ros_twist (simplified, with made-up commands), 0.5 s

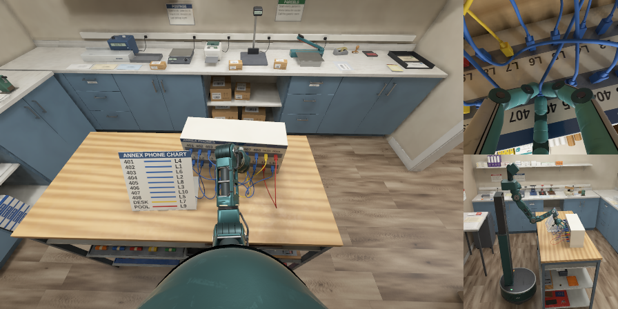R 645 -27 164, 74 2 -67, 47 70 54, 8, tips 0 -10 153, 9 5 151, -14 8 153. Base. Head 0 50. Camera 107 0 825, 64 0 -77, 0 -100 0

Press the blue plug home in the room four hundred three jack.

twist: {linear: {x: 0.000, y: 0.000, z: 0.000}, angular: {x: 0.00, y: 0.00, z: 0.00}}
gripper: {position: 0.025}
thumb: {thumb_x: 0.000, thumb_y: -0.045, thumb_z: 0.015}
index: {index_x: 0.063, index_y: 0.036, index_z: 0.019}
middle: {middle_x: -0.006, middle_y: 0.002, middle_z: 0.002}
cmd_vel: {linear: {x: 0.000, y: 0.000}, angular: {z: 0.000}}
head: {pan: 0.00, tilt: 0.00}
